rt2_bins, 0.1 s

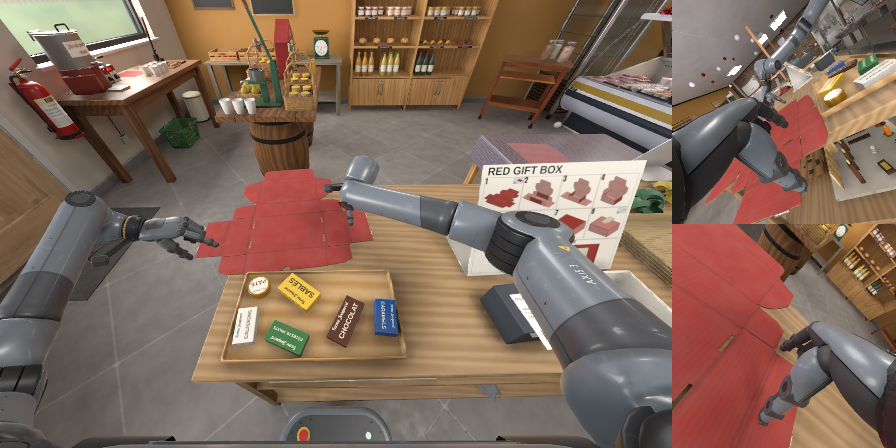R 698 -44 857, -10 -1 -99, 99 8 -11, 65, tips 17 -13 122, 28 94 127, 6 44 75, -13 40 67. L 519 376 881, 10 -47 -87, -20 85 -48, 57, tips 17 5 124, 28 -92 127, 6 -44 75, -13 -40 67. Base. Head 0 46. Camera 131 0 1377, 70 0 -72, 0 -100 0

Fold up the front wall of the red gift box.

0 125 136 129 129 126 140 70 128 128 128 128 129 127 128 128 128 128 128 128 126 126 125 126 127 126 137 128 126 128 128 130 128 128 128 128 128 128 128 128 128 128 128 128
